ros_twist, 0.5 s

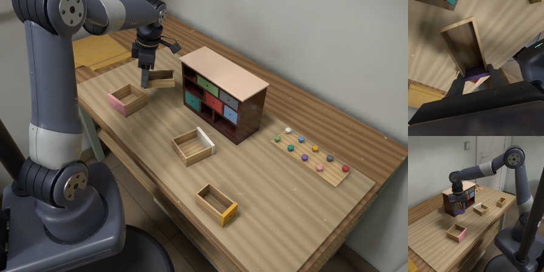R 339 336 153, -19 7 -98, -26 -97 -2, 53. Base. Camera 225 -510 747, 25 65 -72, 94 -35 1

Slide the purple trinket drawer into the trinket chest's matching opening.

twist: {linear: {x: 0.061, y: -0.150, z: 0.039}, angular: {x: -0.02, y: -0.01, z: 1.14}}
gripper: {position: 0.044}
cmd_vel: {linear: {x: 0.000, y: 0.000}, angular: {z: 0.000}}
